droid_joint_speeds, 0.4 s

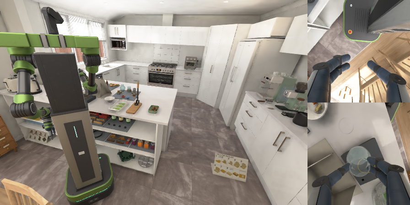R joints -16 21 98 -41 -107 -116, 573 -147 1070, -2 0 -100, -43 90 1, 36, tips 0 -26 144, 12 27 146, -12 26 146. L joints -4 -51 116 3 -105 4, 37 220 834, 0 0 -100, -100 0 0, 40, tips 0 29 145, 12 -28 146, -12 -28 146. Torso joints 761. Base. Camera -1209 -162 1675, 79 -43 -44, -45 -89 4

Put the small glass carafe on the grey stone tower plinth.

[-0.08, 0.22, -0.43, 0.05, 0.13, 0.16, 0.84, 0.000, 0.000, 0.000, 0.000, 0.000, 0.000, 0.000, 0.000, 0.000, -0.01, 0.00, 0.00, 0.01, 0.00, 0.01, 0.68, 0.000, 0.000, 0.000, 0.000, 0.000, 0.000, 0.000, 0.000, 0.000, 0.000, 0.000, 0.000, 0.000]
